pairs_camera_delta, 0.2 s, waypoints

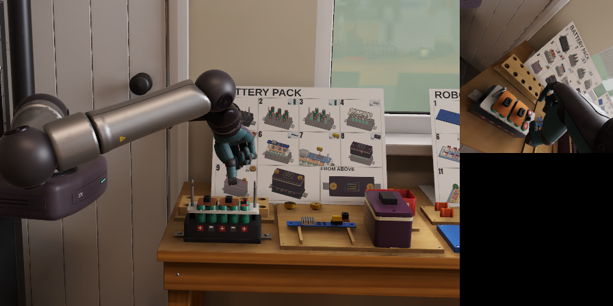R 11 59 1411, 22 95 23, 6 -24 97, 28, tips 16 17 107, 17 77 107, 6 44 70, -10 40 63, -21 40 56. Base. Camera 475, 1 -98 -22

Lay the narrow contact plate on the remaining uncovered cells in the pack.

position x=+46 y=-16 z=+16 rotation rx=-0.2 ry=+0.0 rz=-2.1 grip=-1 thumb thumb_x=+0 thumb_y=+0 thumb_z=+0 index index_x=+0 index_y=+0 index_z=+0 middle middle_x=+0 middle_y=-1 middle_z=+4 ring ring_x=+0 ring_y=+0 ring_z=+1 little little_x=+0 little_y=+0 little_z=+1 | base forward=+0 left=+0 turn_left=+0.0
